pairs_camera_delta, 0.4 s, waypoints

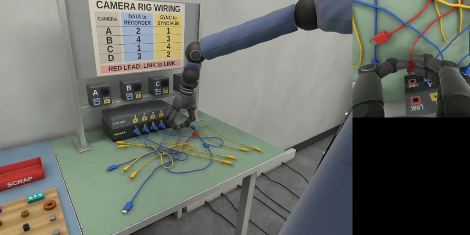R 10 48 1105, -20 88 43, -88 3 -47, 7, tips 0 -18 159, 15 8 162, -15 15 160. Base. Camera 1296, 2 -93 -38

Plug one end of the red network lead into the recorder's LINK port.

position x=-5 y=-2 z=+8 rotation rx=-0.7 ry=-8.0 rz=-1.9 grip=-7 thumb thumb_x=+0 thumb_y=+18 thumb_z=-11 index index_x=+0 index_y=-16 index_z=-10 middle middle_x=+0 middle_y=-14 middle_z=-7
